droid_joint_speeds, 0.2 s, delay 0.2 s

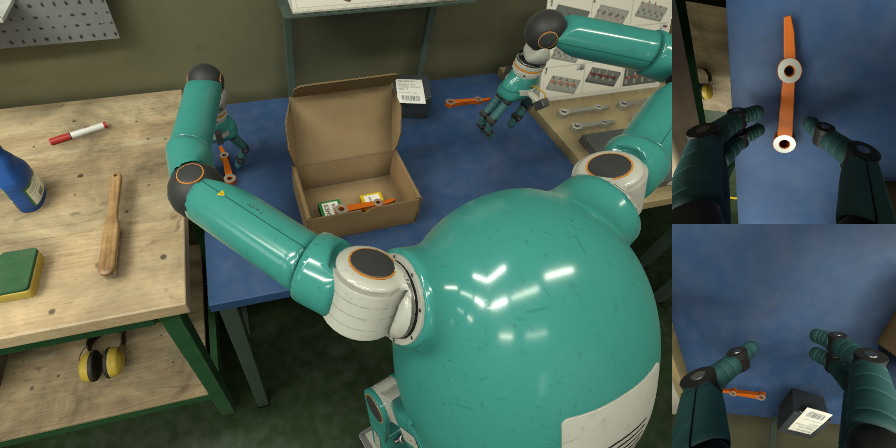R joints 98 100 -51 129 110 -95 -33, 384 -300 992, 6 -1 -100, 0 100 -1, 56, tips 0 -37 145, 12 36 147, -12 37 147. L joints 101 57 -65 58 87 -93 106, 647 301 874, -1 0 -100, -13 -99 0, 43, tips 0 30 145, 12 -30 146, -12 -29 146. Torso joints 399. Base. Camera -157 410 1608, 55 -29 -78, -44 -90 3

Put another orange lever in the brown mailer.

[0.00, 0.00, 0.00, 0.00, 0.00, 0.00, 0.00, 0.55, 0.000, 0.000, 0.000, 0.000, 0.000, 0.000, 0.000, 0.000, 0.000, 0.00, 0.00, 0.00, 0.00, 0.00, 0.00, 0.00, 0.86, 0.000, -0.080, -0.022, 0.000, 0.062, -0.015, 0.000, 0.062, -0.015, 0.000, 0.000, 0.000, 0.00]
